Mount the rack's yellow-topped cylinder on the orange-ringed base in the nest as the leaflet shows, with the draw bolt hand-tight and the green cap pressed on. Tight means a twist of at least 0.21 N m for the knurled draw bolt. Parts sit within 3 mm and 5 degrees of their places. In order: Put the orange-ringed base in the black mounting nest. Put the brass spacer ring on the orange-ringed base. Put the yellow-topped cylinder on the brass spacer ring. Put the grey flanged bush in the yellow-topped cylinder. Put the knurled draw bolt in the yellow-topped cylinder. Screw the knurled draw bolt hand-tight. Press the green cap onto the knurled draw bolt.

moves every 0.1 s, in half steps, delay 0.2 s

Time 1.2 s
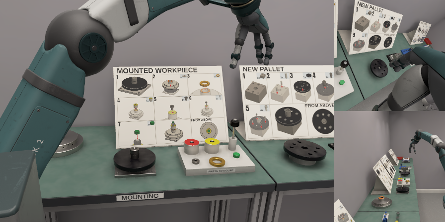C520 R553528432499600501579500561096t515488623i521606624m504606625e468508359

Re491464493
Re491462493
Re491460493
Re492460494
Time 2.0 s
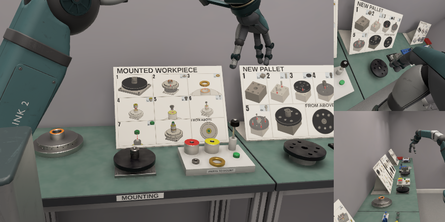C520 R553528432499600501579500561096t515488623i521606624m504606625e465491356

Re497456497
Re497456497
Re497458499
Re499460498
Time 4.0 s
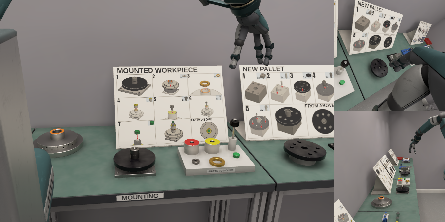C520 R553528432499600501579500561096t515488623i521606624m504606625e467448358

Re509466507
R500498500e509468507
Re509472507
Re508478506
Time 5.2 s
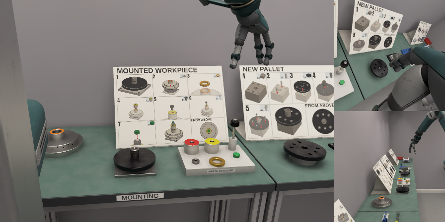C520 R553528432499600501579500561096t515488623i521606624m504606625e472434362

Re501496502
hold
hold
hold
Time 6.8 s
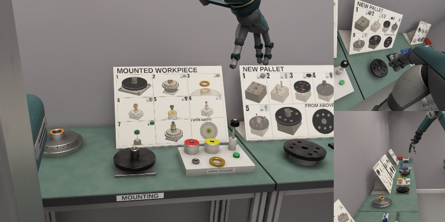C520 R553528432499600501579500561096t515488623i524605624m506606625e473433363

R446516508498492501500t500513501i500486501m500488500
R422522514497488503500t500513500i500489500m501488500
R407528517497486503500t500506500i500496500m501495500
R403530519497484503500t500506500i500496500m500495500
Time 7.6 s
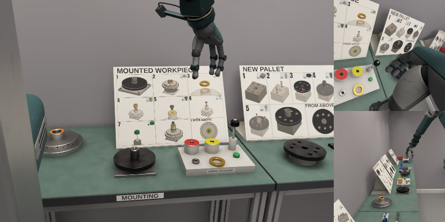C520 R521538436496600496567505574064t515509624i524586626m507589625e462428363

R396530519495480504500t500494500i500502500m499500500
R396530519493480505500m500501500
R397532521493480505500
R395534521495478504500
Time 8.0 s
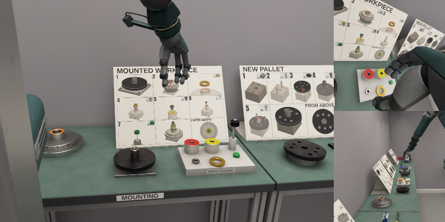C520 R500545440495600492554510584059t515512625i524585626m506585625e456427366

R395532519495478504500
R395532519495478504500
R397530521495476504500
R395532519494476502500
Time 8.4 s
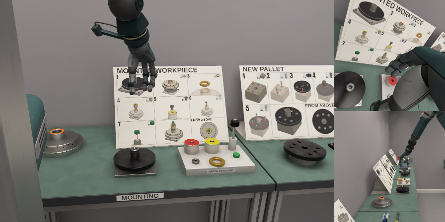C520 R478552443494599487539515591064t515508625i524586626m506586625e451428371

R395532519494476502500
R400530517494476502500
R407528517496478501500
R422524514496484501500
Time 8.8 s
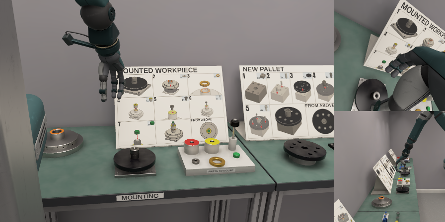C520 R457559447496598481521519596064t515508624i524586626m506586625e444431377

R440520510498488501500
R466510505
hold
R496500499500500500500
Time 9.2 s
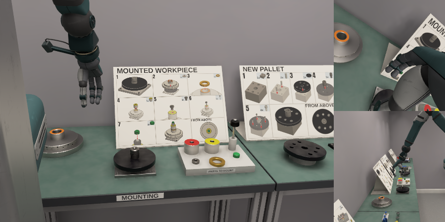C520 R444563449498598479512521597064t515508624i524586626m506586625e440433381

hold
hold
hold
R481514511506496500500
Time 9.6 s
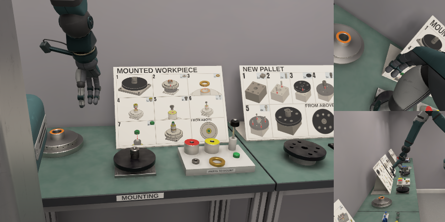C520 R444563449498598479511521597064t515508624i524586626m506586625e440433381

R458530521515490499500
R442540528523486498500
R433548532527484499500
R431552532532484500500
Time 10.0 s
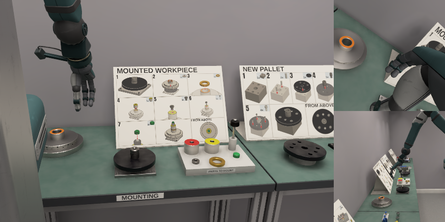C520 R436569453499599489505511599064t515508624i524586626m506586625e437437386

R429554533534484501500
R427556534534484501500
R429558533533486503500
R434556529531488504500
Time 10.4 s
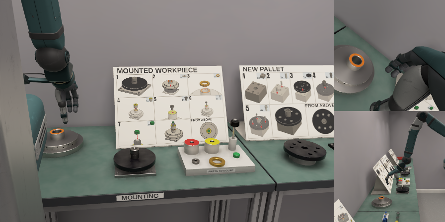C520 R420582462499599515492485599064t515508624i524587626m506586625e429448398

R441552527529488505500
R457546521522492503500
R470538512513494502500
R483522506
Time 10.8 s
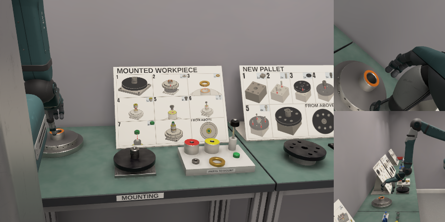C520 R409593468495595532485468593064t515508624i524586626m506586625e422464407

R494508502503500501500
hold
hold
R500514500
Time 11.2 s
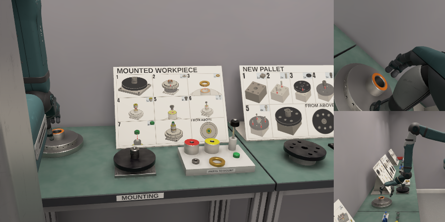C520 R408594469495594534485466593064t515508624i524587626m506586625e421468409

R500530500
R501536502
R500538500
R500532500
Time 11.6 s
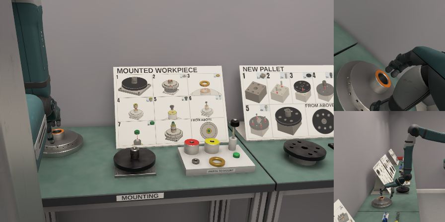C520 R408601469495594534485466593064t515508624i524587626m506586625e421473411

R500524500
R500512500
hold
hold
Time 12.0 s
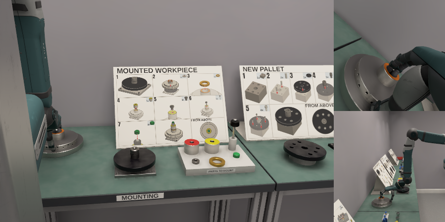C520 R408605469494594534485466593064t515508624i523587626m507586625e421478412

Rt500505500i500496500m500495500
hold
R500502500t500505500m500495500
Rt500499500i501496500m500495500
Ri501496500m500495500
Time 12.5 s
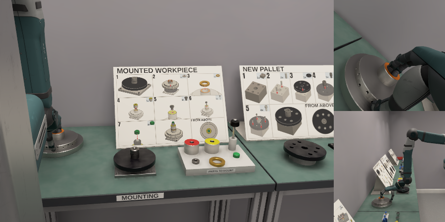C520 R408605469494594534485466593058t515510624i523584626m507582625e421478412

Rm499498500
Ri500495500m499500500
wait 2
Rt500506500i500498500m500496499
Rt501522498i500490499m499489498
Rt502537492i499482497m499482495
Rt503540489i499479496m499480494
Rt503541489i499478496m499478494
Rm498478494
Rm498478494
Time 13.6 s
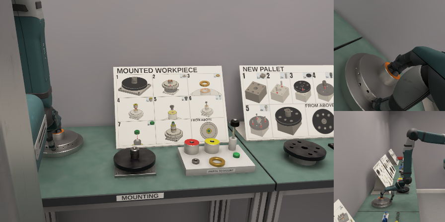C520 R408605469495594533485467593052t515514625i522580625m508580625e421478412

Rt503540488
hold
R500498500
R500494500
R500492500
R500490500
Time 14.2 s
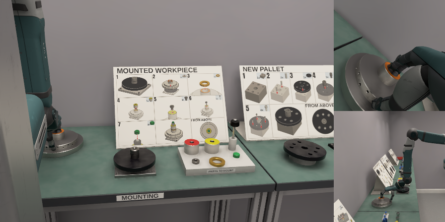C520 R408605469495594533485467593051t515513625i522579625m508580625e421477412

R500488500
R500486500
R500484500
R499484498
R499482498
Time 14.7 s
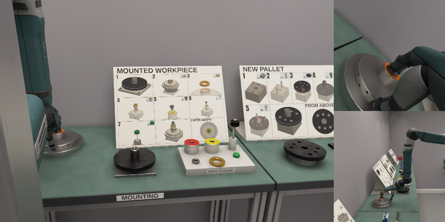C520 R408604469495595532485467593051t515512625i522578625m508578625e421477412

R499482498
R499482498
R499484498t503543487i501482496
R501482497
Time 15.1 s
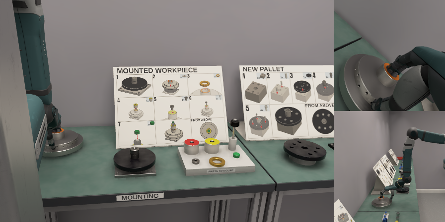C520 R407603469495595532485468593051t515512625i522578625m508578626e421476412

R501480497
R501476497
R500464494
R502462487507500502500
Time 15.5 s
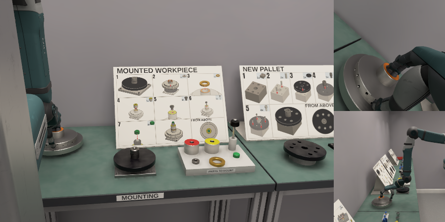C520 R408602469495595532485468593051t515512625i523578625m509578626e421474411

R507466477
R517470471507502502500
R529468469504506501500
R545466465504508501500
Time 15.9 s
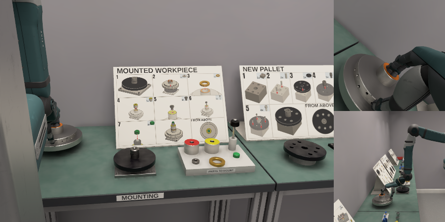C520 R409596465495594533486466593051t514512624i523577625m509579626e422469409

R555466464504512501500
R562468464504514501500
R564470465504514501500
R567472466504514501500
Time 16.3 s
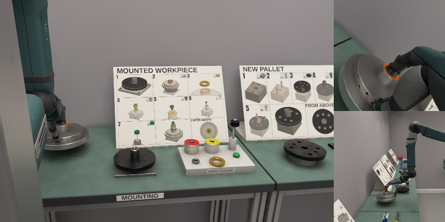C520 R419592459497594533492467594051t514512624i523578625m509579626e428463407

R568472470504516501500
R568474470504516501500
R568476470504516499500t505542488i499482496
R569476472504516499500
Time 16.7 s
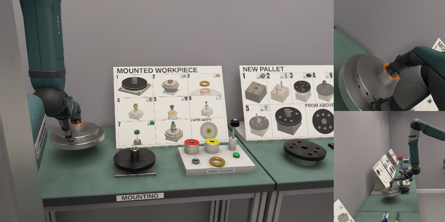C520 R433588453500594533503467594051t514512624i523578625m509579626e437459405

R571478471504518501500
R571480471504518501500
R571480471504518499500
R569482474504518499500
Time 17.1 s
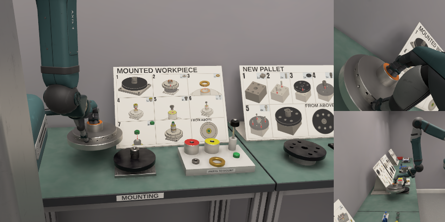C520 R448585447505595532516467593051t515512625i522578625m508578626e446456403

R566484475504516499500
R560486477506516498500
R554488479506514498500
R547492482504512499500
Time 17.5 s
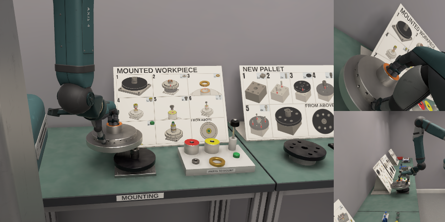C520 R463584442509595531528468591051t515512625i522578625m508578626e455455400

R537494485504510499500
R526496489506506498500
R516500492506504498500
R509498495
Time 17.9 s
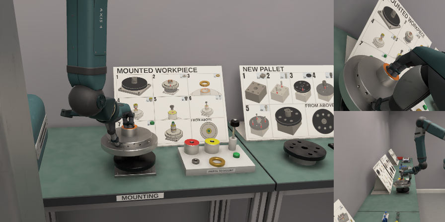C520 R473585439512595530536468588051t515512625i522578625m508578626e461456398

hold
hold
hold
R499488496
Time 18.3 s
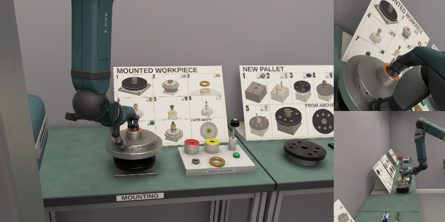C520 R474586439512595530537468587051t515512625i522578625m508578626e462457399

hold
R499486496505500496500
hold
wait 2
R499498498510502499500
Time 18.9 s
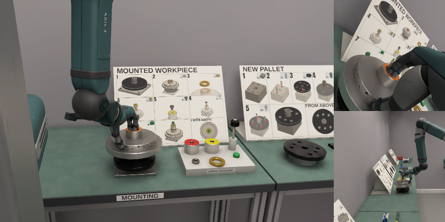C520 R474586439512594530536467587051t515512625i522578625m508578626e462457399

R499510498512502498500
R499516498510502499500
R499514498
R499514496
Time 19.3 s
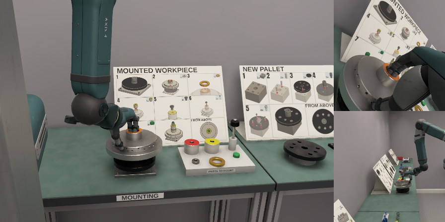C520 R474590439513593534537464585051t515512625i522578625m508578626e463463402

R498514494
R499512496
R499510498
R499502496
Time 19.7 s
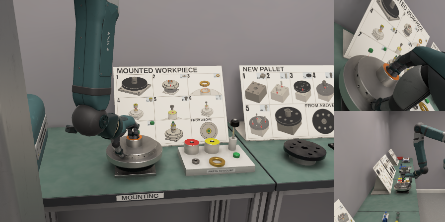C520 R474594439512593534538464585051t515512625i522578625m508578626e464469404

R499494496
hold
hold
R499504498500500500500t501522497i500490499m498490498
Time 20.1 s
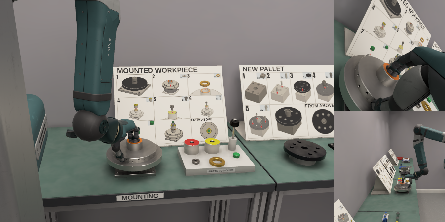C520 R474596439512593534538464585051t515512625i522578625m508578626e464470405

R499506498t500499500i500499500m500499500
Rt500497500i500502500m500502500
Rt500496500i500504500m500504500
R499504498t500491499i501510500m500509499
